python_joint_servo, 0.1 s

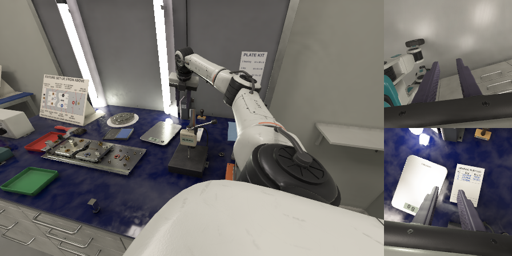R joints 100 78 -85 50 -108 84 48, 426 -779 202, 20 -30 -93, -97 -22 -14, 39. L joints 111 61 -92 125 107 -97 154, 351 238 204, 0 0 -100, 100 -3 0, 35. Torso joints 398. Base. Head -69 32. Camera 103 -84 529, 31 -79 -52, -93 -36 0
right.servo_j([1.754, 1.369, -1.480, 0.866, -1.881, 1.472, 0.846])
right.gripper.move(0.039)
left.servo_j([1.932, 1.056, -1.613, 2.185, 1.872, -1.686, 2.688])
left.gripper.move(0.035)
torso.move(0.398)
base.move(0.000, 0.000, 0.000)
head.move(-1.199, 0.551)

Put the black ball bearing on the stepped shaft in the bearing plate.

right.servo_j([1.754, 1.377, -1.478, 0.858, -1.883, 1.475, 0.856])
head.move(-1.196, 0.552)
